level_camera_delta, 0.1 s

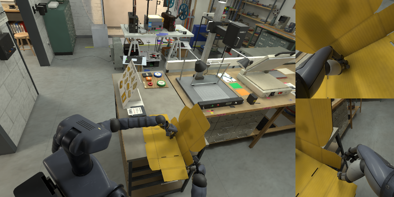R 353 969 533, -33 74 59, 93 14 35, 47, tips 15 16 124, 21 77 126, 4 79 125, -12 78 122, -27 80 110. L 247 984 763, 0 100 0, -95 0 -30, 0, tips 16 -58 118, 22 -44 122, 6 -49 124, -12 -45 119, -27 -53 110. Base. Camera 1860, 5 63 77, 100 -8 0

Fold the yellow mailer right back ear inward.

R493497513500500500497t500500500i500499500m500497500l500500500 L500502500499500500501t505477483i497516491m499510495r500500500l500500500
